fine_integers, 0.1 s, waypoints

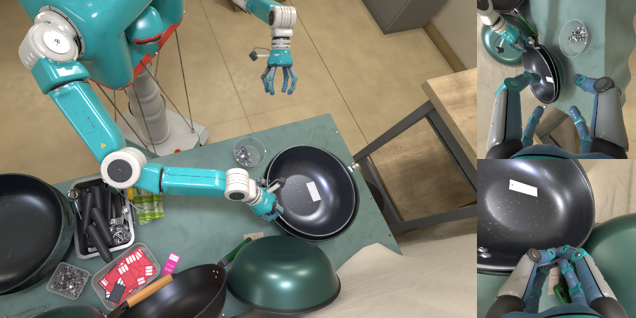R 715 -282 129, 70 14 -70, 11 -99 -9, 0, tips 0 -6 123, 7 0 122, 0 8 122, -13 0 122. L 546 59 245, 40 -63 -67, -85 2 -52, 66, tips 0 40 123, 40 0 123, 0 -40 123, -40 0 123. Camera 577 -544 987, -5 39 -92, 89 43 13
71509,-28223,12947,-27845,-948,-11593,23,0,-573,12250,727,0,12243,0,790,12228,-1276,0,12199,54593,5857,24475,17504,-21754,12313,6599,0,3969,12286,4004,0,12329,0,-3970,12319,-3964,0,12308

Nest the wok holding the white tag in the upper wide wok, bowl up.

72136,-27983,13151,-27581,-748,-11749,14,-200,2201,9822,-2844,0,8556,0,-2872,8450,2528,0,8699,54616,5845,24464,17466,-21745,12293,6608,0,3977,12283,3990,0,12331,0,-3956,12324,-4014,0,12276
